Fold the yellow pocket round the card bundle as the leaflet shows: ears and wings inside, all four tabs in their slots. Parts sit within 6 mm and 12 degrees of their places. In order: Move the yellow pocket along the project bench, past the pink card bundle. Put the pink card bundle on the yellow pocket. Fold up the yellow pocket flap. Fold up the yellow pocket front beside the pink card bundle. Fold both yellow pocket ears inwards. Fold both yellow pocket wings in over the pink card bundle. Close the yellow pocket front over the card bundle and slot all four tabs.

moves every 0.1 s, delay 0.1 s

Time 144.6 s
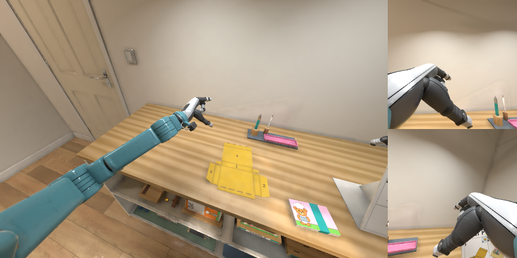C538 R629552319502573568575454547071t515488623i515604624m506544574e633541206 L515573370578551537502557418071t515512623i516396624m506457575e419587297 E512538

L496541475479503514500e501506494
L497534473482506513500e501505496
L497527475485506511500e501504497
L497520479489506508500e501503498
L498512485493504506500e500502499
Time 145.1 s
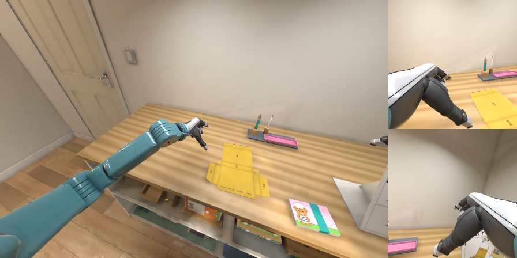C538 R629552319502573568575454547071t515488623i515604624m506544574e633541206 L512595357563577509488522403071t515512623i516396624m506457575e420591294 E512538

L499505492496502503500e501500500
L500501498
hold
hold
hold
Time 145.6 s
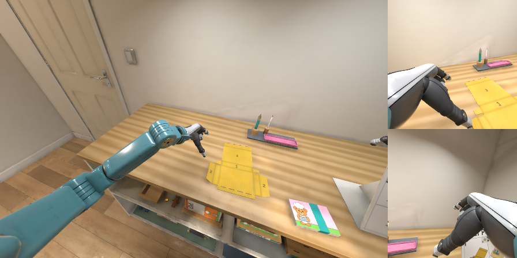C538 R629552319502573568575454547071t515488623i515604624m506544574e633541206 L512599353559581501483514402071t515512623i516396624m506457575e420592294 E512538

L500500500
R499501500
R496504501498498500500
R492509503496496500500
R488515505494495501500
R483521506492492501500
R479526505491490501500e500515510 Le499500500
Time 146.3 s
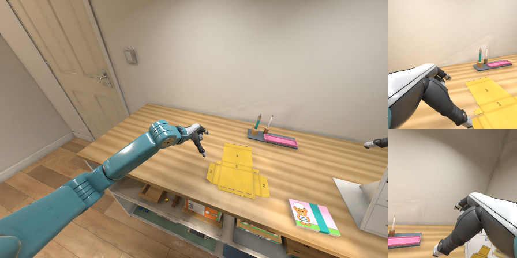C538 R625556320499577564573457553071t515488623i515604624m506544574e633542208 L512599353559581501483514403071t515512623i516396624m506457575e420592294 E512538

R475530503490488502500e500520509
R473534501488487503500e499524510
R472535498488485503500e497527509
R472537494489484504500e496528503
R474538490490485506500e494531499
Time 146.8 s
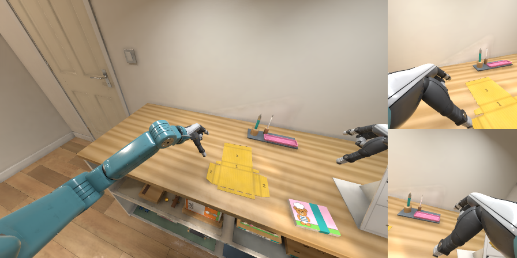C538 R611573321483587546560472575071t515488623i515604624m506544574e633553213 L512598353559581501483514403071t515512623i516396624m506457575e420592294 E512538

R477536486491485507500e491534496
R480534483492485507500e490533491
R484532480493487507500e488531487
R488529477494489507500e487529483
R493526475496490506500e486525479
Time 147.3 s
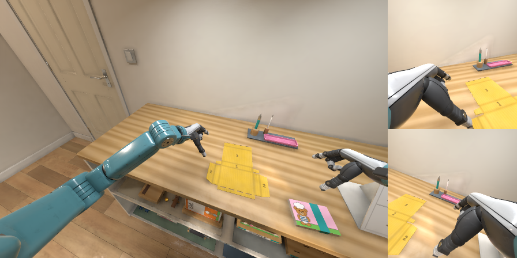C538 R599592312463590524539491592071t515488623i515604624m506544574e628570210 L512598352559580501483514402071t515512623i516396624m506457575e420592294 E512538

R497524475497491505500e486521477
R499520476498493505500e486517478
R501517478499495504500e487513479
R502513480499497503500e489509481
R503510484499498503500
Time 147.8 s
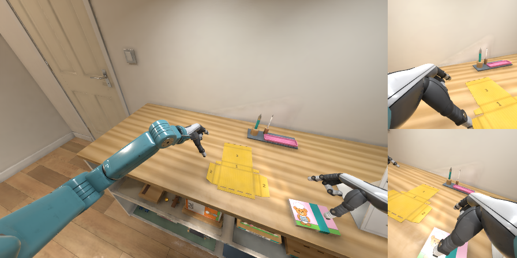C538 R597604298451586514525499597071t515488623i515604624m506544574e621581198 L512598353559580501483514403071t515512623i516396624m506457575e420592294 E512538

R502507488499498502500
R501504493
R501501497
hold
hold
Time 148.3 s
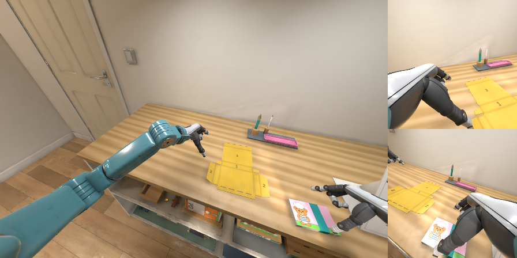C538 R598607293448585512523500597071t515488623i515604624m506544574e618583193 L512598352559580501483514402071t515512623i516396624m506457575e420592294 E512538

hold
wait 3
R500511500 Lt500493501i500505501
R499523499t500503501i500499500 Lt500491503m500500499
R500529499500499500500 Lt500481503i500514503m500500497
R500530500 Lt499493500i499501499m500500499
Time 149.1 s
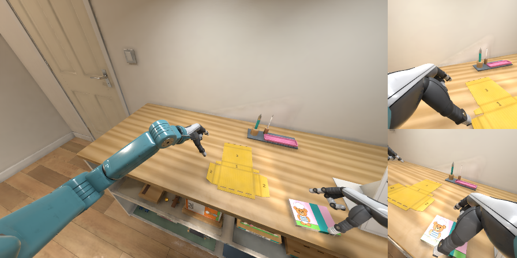C538 R598612293448585512523500597070t515488623i515603625m506544574e616585192 L512598352559581501483514402063t516507624i516402626m506457575e420592294 E512538

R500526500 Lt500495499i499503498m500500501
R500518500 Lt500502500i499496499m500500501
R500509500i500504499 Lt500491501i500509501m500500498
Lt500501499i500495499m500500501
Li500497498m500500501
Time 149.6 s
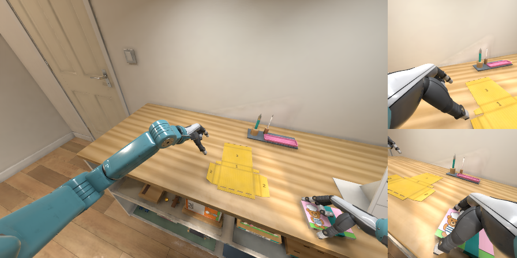C538 R598623293448585511522500598065t515491624i515599626m506544574e613588191 L512598352559581501483514402052t515499626i515408627m506456574e420592294 E512538

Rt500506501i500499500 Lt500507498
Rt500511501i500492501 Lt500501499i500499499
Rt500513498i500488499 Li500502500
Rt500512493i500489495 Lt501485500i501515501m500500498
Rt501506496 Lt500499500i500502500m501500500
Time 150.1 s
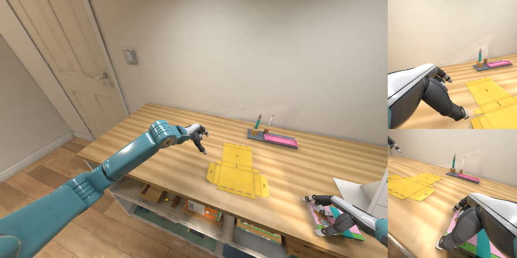C538 R598623293448585511522500598053t515501624i515594626m506544574e613588191 L512598352559581501483514402052t515498625i515407625m506457574e420592294 E512538

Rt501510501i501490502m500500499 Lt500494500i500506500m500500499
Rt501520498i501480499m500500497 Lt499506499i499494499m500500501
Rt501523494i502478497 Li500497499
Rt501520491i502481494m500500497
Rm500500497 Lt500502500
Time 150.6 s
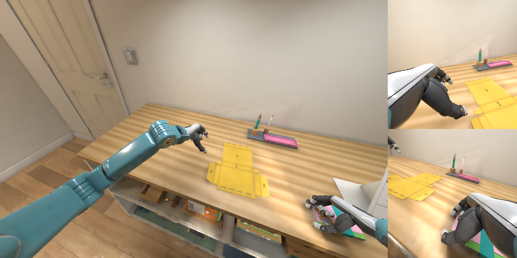C538 R598623293448585511522500598020t517523619i516571622m506544572e613588191 L512598352559581501483514402046t515495624i515411625m506457574e420592294 E512538

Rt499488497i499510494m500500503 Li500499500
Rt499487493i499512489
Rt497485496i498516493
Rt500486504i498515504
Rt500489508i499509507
